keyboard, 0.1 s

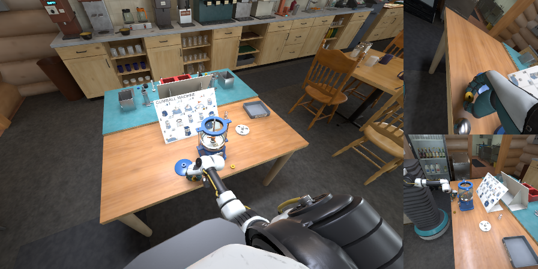R -44 821 396, 0 100 3, -97 -1 23, 19, tips 16 30 124, 24 64 125, 6 65 125, -10 43 56, -22 42 50. Base. Head -25 48. Camera 839, 0 74 67, 100 0 0

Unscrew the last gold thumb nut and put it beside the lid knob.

> r11 z5 thumb 0 -3 0 index 0 2 0 middle 0 2 0
